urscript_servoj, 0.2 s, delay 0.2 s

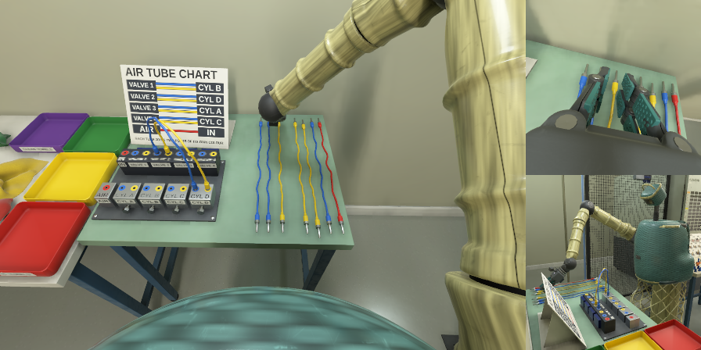R joints 123 6 29 98 50 40 125, 916 -33 900, 76 -7 -65, -8 -100 1, 24. Torso joints 608. Camera 128 1 1454, 65 1 -76, 2 -100 0
servoj([2.1400, 0.0973, 0.5113, 1.7188, 0.8791, 0.7061, 2.1788])
rq_move(201)
set_torso([0.608])

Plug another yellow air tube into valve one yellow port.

servoj([2.0477, 0.1573, 0.5184, 1.6778, 0.6198, 0.7214, 2.2604])
